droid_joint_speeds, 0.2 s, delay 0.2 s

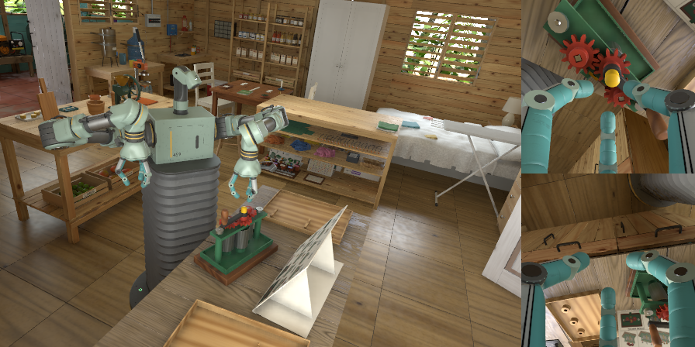R joints 115 54 -83 111 -120 140 101, 408 -282 327, 1 0 -100, 7 100 0, 46, tips 0 -31 147, 27 15 147, -27 16 146. L joints 115 14 -104 72 -100 111 26, 555 62 283, -1 0 -100, 99 11 -1, 38, tips 0 27 147, 23 -13 147, -23 -14 147. Torso joints 427. Base. Camera 1513 -505 910, -76 49 -43, 50 86 10

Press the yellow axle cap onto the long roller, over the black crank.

[0.00, 0.00, 0.00, 0.00, 0.00, 0.00, -0.01, 0.68, 0.000, 0.000, 0.000, 0.000, 0.000, 0.000, 0.000, 0.000, 0.000, 0.23, 0.11, 0.10, 0.14, -0.01, 0.28, 1.86, 0.63, 0.000, 0.015, 0.000, 0.014, -0.008, 0.000, -0.014, -0.008, 0.000, 0.000, 0.000, 0.000, 0.00]
